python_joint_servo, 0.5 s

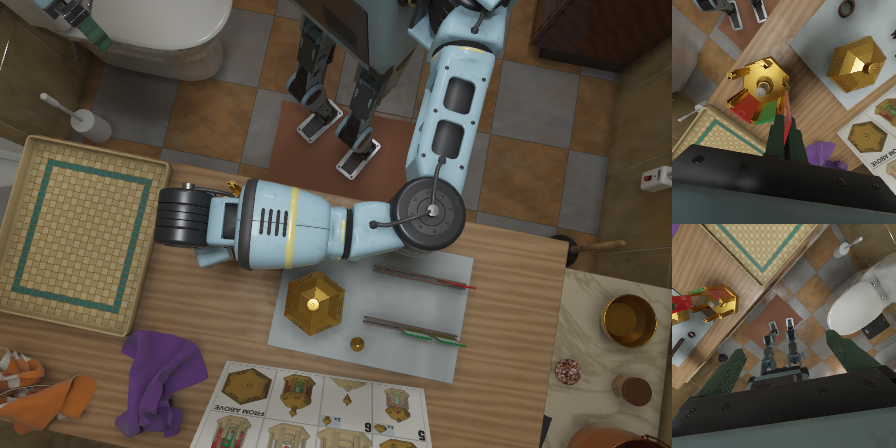R joints 117 26 -73 88 -71 115 -110, 414 -123 429, 0 0 -100, 0 -100 0, 110. L joints 101 34 -88 85 -87 95 24, 508 192 226, 0 0 -100, 47 89 0, 3. Torso joints 519. Base. Camera 431 386 1028, -9 -8 -99, -68 73 0
right.servo_j([2.048, 0.447, -1.278, 1.539, -1.232, 2.009, -1.925])
right.gripper.move(0.110)
left.servo_j([1.771, 0.595, -1.530, 1.491, -1.514, 1.657, 0.416])
left.gripper.move(0.003)
torso.move(0.519)
base.move(0.000, 0.000, 0.000)

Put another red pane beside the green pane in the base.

right.servo_j([2.048, 0.447, -1.278, 1.539, -1.232, 2.009, -1.926])
left.servo_j([1.673, 0.602, -1.565, 1.508, -1.590, 1.554, 0.422])
left.gripper.move(0.000)
